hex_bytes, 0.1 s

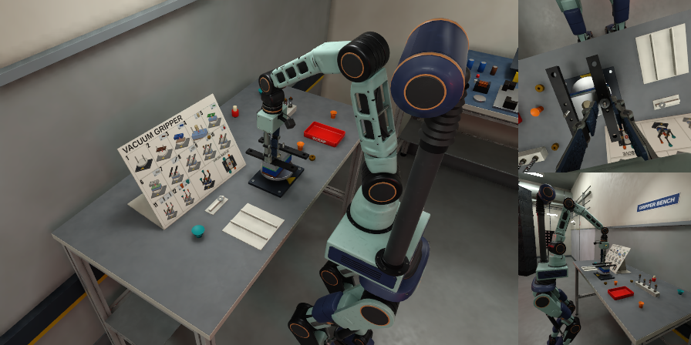R 42 869 1102, 0 100 0, -54 0 -84, 31. Base. Camera 1857, 0 65 76, 100 0 0

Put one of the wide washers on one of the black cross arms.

800800800800800800BD7800800800
